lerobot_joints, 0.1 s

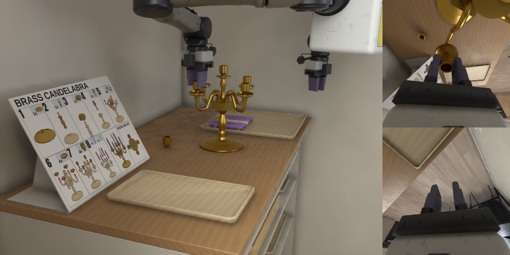R joints 75 69 -107 136 63 -73 77, 315 -289 1049, 0 0 -100, -8 -100 0, 28. L joints 88 46 -106 114 82 -75 -15, 463 200 1101, 0 0 -100, -100 -10 0, 29. Torso joints 523. Base. Camera -547 1145 1321, 71 -65 -26, -67 -74 1
{"right_j1.pos": 75.0, "right_j2.pos": 69.1, "right_j3.pos": -107.3, "right_j4.pos": 136.2, "right_j5.pos": 62.5, "right_j6.pos": -72.9, "right_j7.pos": 76.7, "right_grip.pos": 30, "left_j1.pos": 88.3, "left_j2.pos": 45.7, "left_j3.pos": -106.2, "left_j4.pos": 113.7, "left_j5.pos": 81.6, "left_j6.pos": -74.6, "left_j7.pos": -14.9, "left_grip.pos": 30, "t1.pos": 523.3, "forward.pos": 0.0, "left.pos": 0.0, "turn_left.pos": 0.0}

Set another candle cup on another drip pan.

{"right_j1.pos": 75.0, "right_j2.pos": 69.2, "right_j3.pos": -107.3, "right_j4.pos": 136.3, "right_j5.pos": 62.5, "right_j6.pos": -72.9, "right_j7.pos": 76.7, "right_grip.pos": 30, "left_j1.pos": 89.0, "left_j2.pos": 45.2, "left_j3.pos": -107.4, "left_j4.pos": 113.5, "left_j5.pos": 81.8, "left_j6.pos": -74.1, "left_j7.pos": -44.6, "left_grip.pos": 0, "t1.pos": 523.6, "forward.pos": 0.0, "left.pos": 0.1, "turn_left.pos": 0.0}
